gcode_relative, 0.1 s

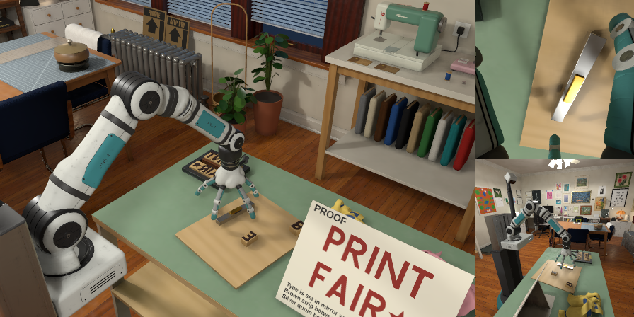R 638 -55 51, 0 0 -100, -73 -68 0, 158, tips 0 -119 127, 93 -30 143, 69 95 129, -57 79 143, -110 -36 130. Base. Camera -299 -827 1044, 65 52 -56, 63 -78 1

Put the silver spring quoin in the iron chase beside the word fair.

G91 G1 X0.4 Y0.2 Z-6.0
